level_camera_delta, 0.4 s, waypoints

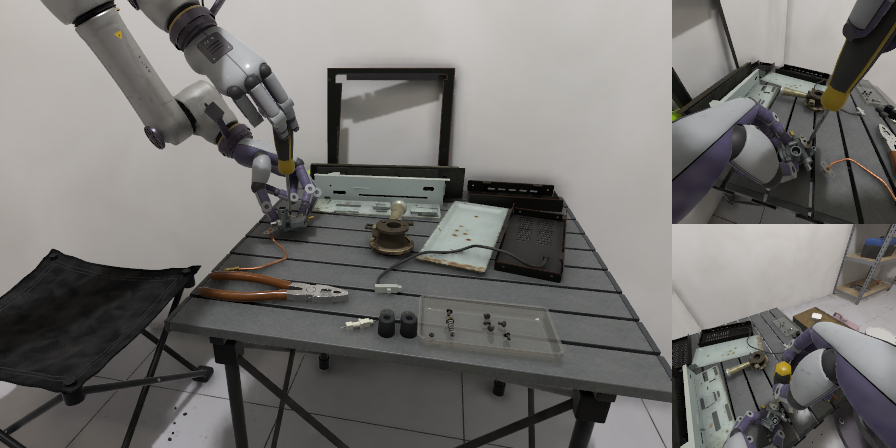R -78 131 657, 44 83 33, 49 9 -87, 19, tips 14 33 136, 24 68 138, 6 69 138, -11 28 71. L -82 297 710, 19 78 -59, -95 0 -30, 30, tips 17 -29 136, 24 -73 137, 5 -78 137, -11 -28 70. Camera 320, 0 40 91, 100 1 0

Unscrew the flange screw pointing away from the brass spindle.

R502505500500500500485t502524492i499489496m500485493r500500500 L499505498500500500485t496480494i501504499m499517494r500500500
